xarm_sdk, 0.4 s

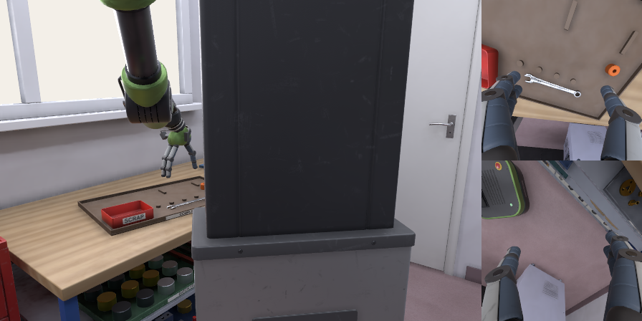R 600 -221 45, 0 0 -100, 100 0 0, 126, tips 0 -75 146, 12 74 147, -12 74 147. L 731 182 116, -1 1 -100, 74 -68 -1, 124, tips 0 71 146, 12 -70 147, -12 -70 147. Base. Camera -525 112 436, 97 -11 -23, -12 -99 -1
right.set_servo_cartesian([600.4, -221.1, 44.5, -179.9, 0.0, 90.0])
right.set_gripper_position(850)
right.move_thumb(0.0, -74.8, 145.6)
right.move_index(11.5, 73.6, 146.8)
right.move_middle(-11.5, 73.6, 146.7)
left.set_servo_cartesian([731.5, 181.5, 116.3, -179.4, 0.2, 47.4])
left.set_gripper_position(838)
left.move_thumb(0.0, 71.3, 145.9)
left.move_index(11.5, -70.1, 147.1)
left.move_middle(-11.5, -70.1, 147.1)
base.move(0.0, 0.0, 0.0)

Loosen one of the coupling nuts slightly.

right.set_servo_cartesian([600.3, -221.0, 44.5, -179.9, 0.0, 90.0])
left.set_servo_cartesian([746.3, 173.3, 119.8, -180.1, -0.1, 66.5])
left.set_gripper_position(841)
left.move_thumb(0.0, 71.6, 145.8)
left.move_index(11.5, -70.5, 146.9)
left.move_middle(-11.5, -70.5, 146.9)
